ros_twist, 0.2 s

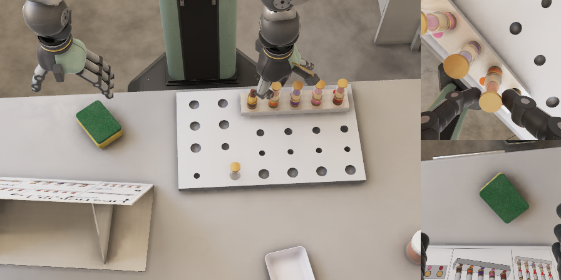R 450 -251 1076, 0 0 -100, 0 100 0, 126, tips 0 -75 145, 23 74 147, 0 74 147, -23 74 147. L 426 169 1003, -4 4 -100, 71 -70 -6, 20, tips 0 20 145, 23 -87 141, 0 -18 147, -23 -92 138. Base. Camera 1197 31 2255, -46 0 -89, 3 100 -2

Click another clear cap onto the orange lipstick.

right_twist: {linear: {x: 0.000, y: 0.000, z: 0.000}, angular: {x: 0.00, y: 0.00, z: 0.00}}
right_gripper: {position: 0.126}
right_thumb: {thumb_x: 0.000, thumb_y: 0.000, thumb_z: 0.000}
right_index: {index_x: 0.000, index_y: 0.000, index_z: 0.000}
right_middle: {middle_x: 0.000, middle_y: 0.000, middle_z: 0.000}
right_ring: {ring_x: 0.000, ring_y: 0.000, ring_z: 0.000}
left_twist: {linear: {x: 0.008, y: -0.003, z: 0.065}, angular: {x: 0.00, y: 0.00, z: 0.00}}
left_gripper: {position: 0.022}
left_thumb: {thumb_x: 0.000, thumb_y: 0.013, thumb_z: 0.001}
left_index: {index_x: 0.000, index_y: 0.000, index_z: 0.000}
left_middle: {middle_x: 0.000, middle_y: -0.014, middle_z: 0.002}
left_ring: {ring_x: 0.000, ring_y: 0.006, ring_z: 0.004}
cmd_vel: {linear: {x: 0.000, y: 0.000}, angular: {z: 0.00}}
